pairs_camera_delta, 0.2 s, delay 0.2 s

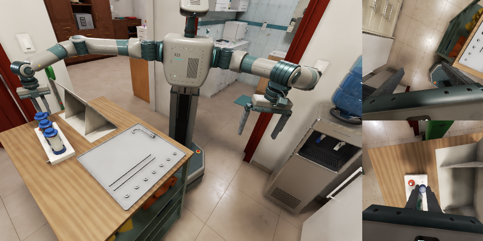R -794 -46 967, -7 80 60, 81 -31 50, 24. L 316 54 688, -8 80 60, -99 -13 4, 128. Base. Camera 727, 8 -80 -60

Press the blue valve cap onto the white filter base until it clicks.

R: position x=-3 y=+43 z=+31 rotation rx=-0.3 ry=-0.3 rz=+0.3 grip=-10 | L: position x=+0 y=+0 z=+0 | base forward=+0 left=+0 turn_left=+0.0
